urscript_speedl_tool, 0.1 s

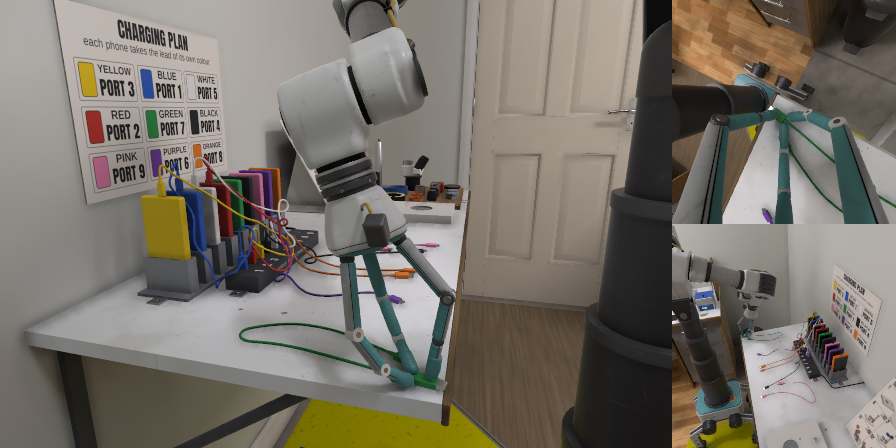R 79 272 418, 32 94 -12, -87 34 36, 14, tips 0 -18 199, 9 6 200, -9 5 199. Base. Camera 286, 0 25 97, 100 2 0

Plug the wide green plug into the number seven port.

speedl(in_tool([0.008, -0.052, 0.011, 0.00, -0.06, -0.17]), a=5)
rq_move(236)
set_thumb([0.000, 0.000, 0.000])
set_index([0.000, 0.000, 0.000])
set_middle([0.000, 0.000, 0.000])
set_base([0.000, 0.000, 0.00])
